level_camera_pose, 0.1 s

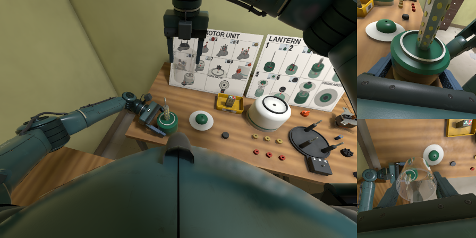R 20 244 408, 0 100 0, 99 0 -11, 73. L -48 524 332, 84 38 -38, -41 0 -91, 91. Base. Head 0 55. Camera 551, 0 82 57, 100 0 0
R505561352500600500599500489073 L488631333584538462459500409091 B500500500 E500500

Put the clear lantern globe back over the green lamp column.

R499561346500600500600500493069 L488631333584538462459500409082
